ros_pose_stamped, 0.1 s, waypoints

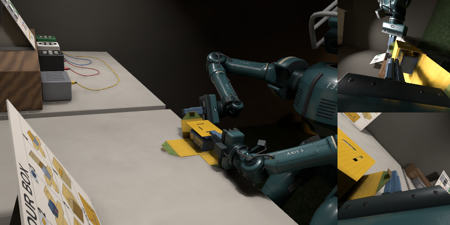R 556 -163 81, 100 0 0, 0 -50 86, 0. L 539 6 65, 0 -100 0, -1 0 -100, 0. Base. Camera 1059 760 474, -40 -85 -36, -92 39 9
right_pose: {position: {x: 0.5564, y: -0.1629, z: 0.0805}, orientation: {x: 0.613, y: 0.353, z: 0.613, w: 0.353}}
right_gripper: {position: 0.0000}
left_pose: {position: {x: 0.5392, y: 0.0056, z: 0.0651}, orientation: {x: 0.003, y: -0.707, z: 0.708, w: 0.001}}
left_gripper: {position: 0.0004}
base: {forward: 0.0000, left: 0.0000, turn_left: 0.000}

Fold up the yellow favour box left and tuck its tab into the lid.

right_pose: {position: {x: 0.5570, y: -0.1444, z: 0.0885}, orientation: {x: 0.603, y: 0.368, z: 0.605, w: 0.368}}
left_pose: {position: {x: 0.5393, y: 0.0058, z: 0.0643}, orientation: {x: -0.001, y: -0.707, z: 0.708, w: -0.003}}
left_gripper: {position: 0.0011}
base: {forward: 0.0010, left: 0.0000, turn_left: 0.000}
